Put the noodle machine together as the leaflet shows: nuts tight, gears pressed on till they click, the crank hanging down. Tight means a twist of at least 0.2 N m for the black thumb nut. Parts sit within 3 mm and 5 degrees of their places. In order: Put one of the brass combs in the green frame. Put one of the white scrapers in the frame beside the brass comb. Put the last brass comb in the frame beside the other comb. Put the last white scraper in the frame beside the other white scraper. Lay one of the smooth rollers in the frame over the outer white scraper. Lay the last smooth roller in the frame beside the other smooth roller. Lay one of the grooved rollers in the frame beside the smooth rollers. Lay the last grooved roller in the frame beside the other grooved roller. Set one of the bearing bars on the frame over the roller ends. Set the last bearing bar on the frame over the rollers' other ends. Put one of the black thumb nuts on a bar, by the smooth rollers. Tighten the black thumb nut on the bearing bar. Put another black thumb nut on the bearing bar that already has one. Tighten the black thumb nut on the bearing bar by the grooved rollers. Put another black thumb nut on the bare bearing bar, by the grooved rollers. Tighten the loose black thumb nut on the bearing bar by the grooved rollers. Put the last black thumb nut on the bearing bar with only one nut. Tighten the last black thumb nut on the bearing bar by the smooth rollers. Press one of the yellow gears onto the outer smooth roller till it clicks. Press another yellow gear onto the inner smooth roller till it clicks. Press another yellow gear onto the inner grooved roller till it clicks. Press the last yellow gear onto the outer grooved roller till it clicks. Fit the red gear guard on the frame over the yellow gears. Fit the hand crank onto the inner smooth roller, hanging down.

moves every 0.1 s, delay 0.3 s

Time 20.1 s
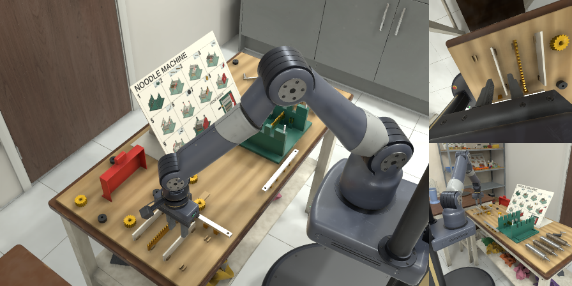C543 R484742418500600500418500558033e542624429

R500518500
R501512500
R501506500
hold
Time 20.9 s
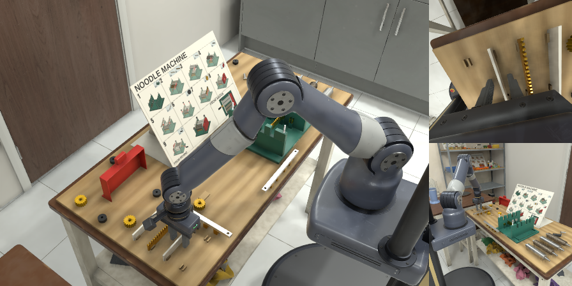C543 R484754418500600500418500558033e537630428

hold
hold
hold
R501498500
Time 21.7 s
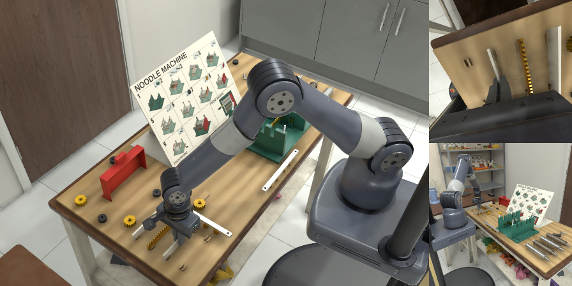C543 R484753418500600500418500558004e538629428

R501493501
R501497500
hold
hold
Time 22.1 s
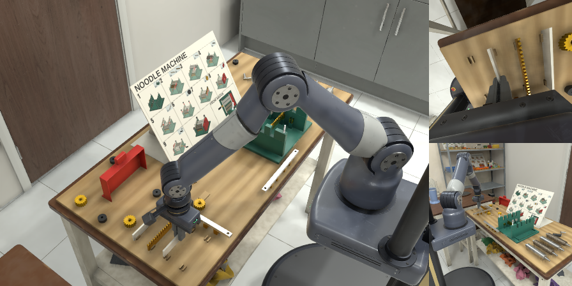C543 R484748418500600500418500558004e540626429

R501489500500504500500
R502478501500508500500
R504467504500514500500
R507460510500520500500
R513460521500526500500
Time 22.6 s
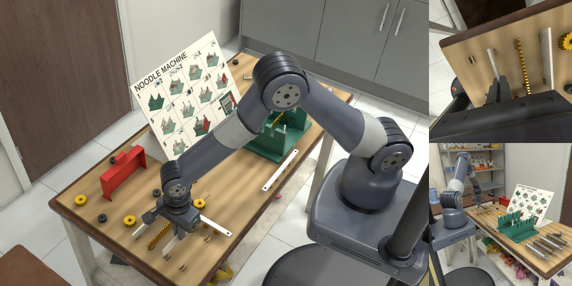C543 R484745418500600500421500561004e542624429

R519467531500531500500
R523477542500533499500
R526488548500533499500
R528494551500532500500
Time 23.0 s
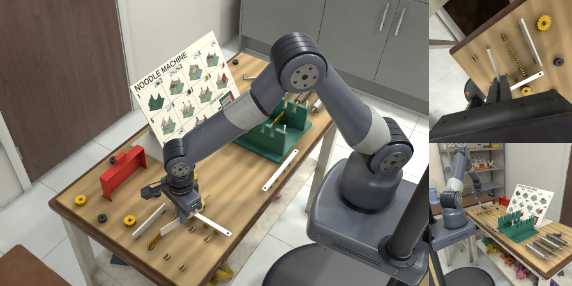C543 R488730425499600500445500584004e552612434

R529496552500531500500
R528496553500531500500
R528496554501531499500
R528497553501531499500
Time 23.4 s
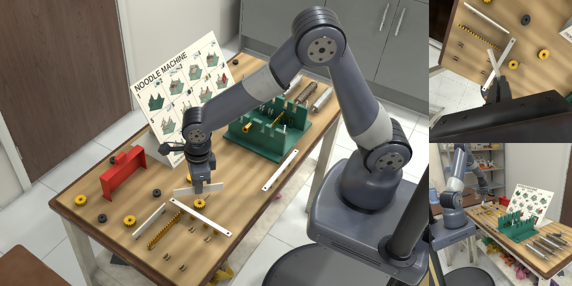C543 R499725445499600499491501600004e561606445

R528497552500531500500
R528497552500531500500
R528496552501531500500
R529497553501531499500
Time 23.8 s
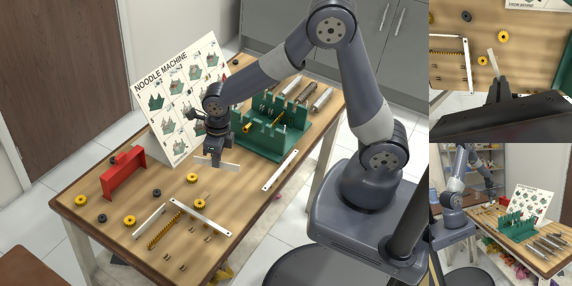C543 R512723468500600499538501592004e568602454

R529497553501530499500
R529496553501530500500
R529495552501531500500
R528495551500531500500
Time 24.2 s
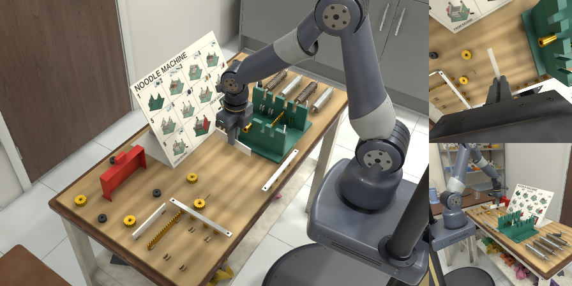C543 R524722491500600499576501565004e575601464

R527496550500530499500
R524497548501527499500
R522498543501524499500
R518499536501520500500
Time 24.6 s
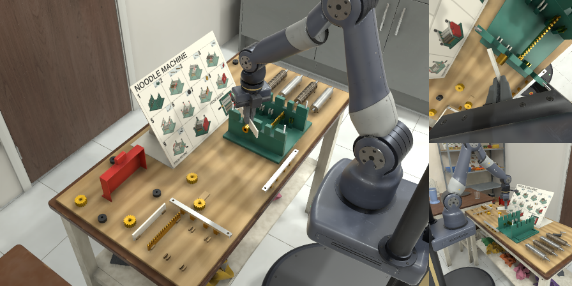C543 R537720513499600499597501523004e580602473

R516502531500517500500
R512506523500513500500
R508508515501510500500
R504508508
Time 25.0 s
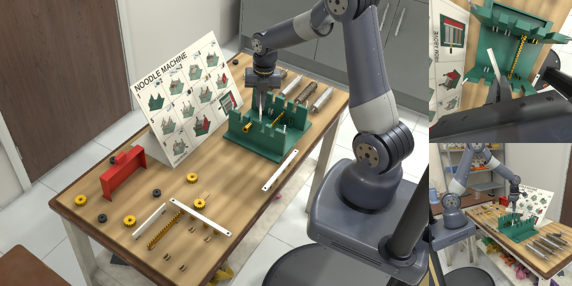C543 R546720530500600500599500489004e583605481

R501507502500501500500
R501504500
hold
hold
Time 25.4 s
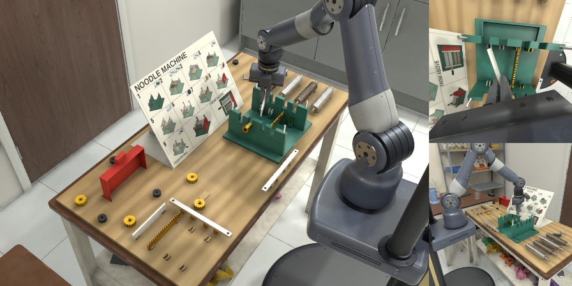C543 R549723536500600500597500477004e583607485

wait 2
R500500499
R500500498
hold
R500499499
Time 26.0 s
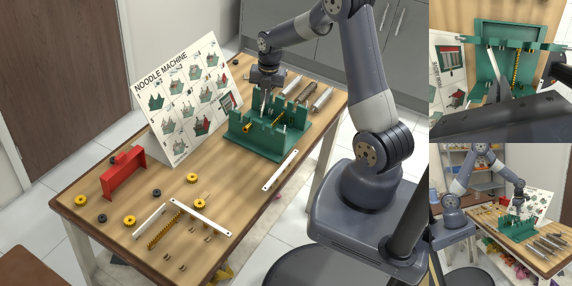C543 R549724536500600500597500477004e582607485

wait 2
R500500501
R499502501501501500500
R499510501501502500500
R499519501500505500500
